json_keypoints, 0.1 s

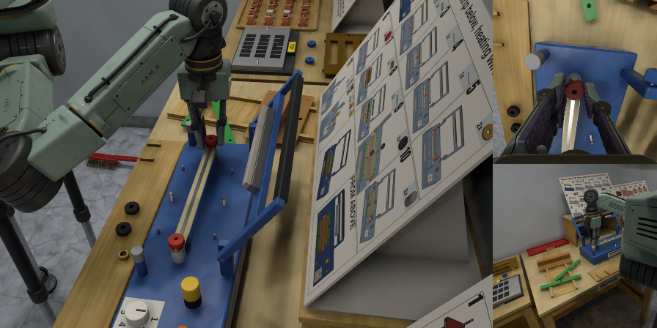R 601 -101 113, 0 1 -100, 100 9 0, 22. Base. Camera 793 -821 660, -13 76 -64, 99 14 -4
{"arm": {"points": [602.0, -102.4, 232.7, 580.3, -103.1, 112.8, 622.5, -99.4, 112.6]}, "base": [0.0, 0.0, 0.000]}

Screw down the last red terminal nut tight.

{"arm": {"points": [601.5, -102.4, 232.8, 591.4, -99.3, 112.8, 611.1, -102.9, 112.8]}, "base": [0.0, -0.1, 0.000]}
